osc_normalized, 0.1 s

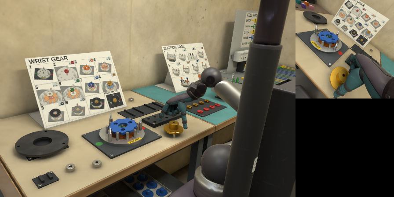R 357 -120 904, -3 17 -98, 96 26 2, 70, tips 15 -11 123, 15 104 124, 6 44 74, -10 41 66, -21 39 59. Base. Camera -242 604 1338, 68 -65 -34, -68 -73 5

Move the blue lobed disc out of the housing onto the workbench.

[0.017, 0.031, 0.084, -0.022, 0.005, 0.091, -0.27, 0.000, 0.000, 0.000, 0.000, 0.000, 0.000, 0.000, 0.000, 0.000, 0.000, 0.000, 0.000, 0.000, 0.000, 0.000, 0.000, 0.000, 0.000]
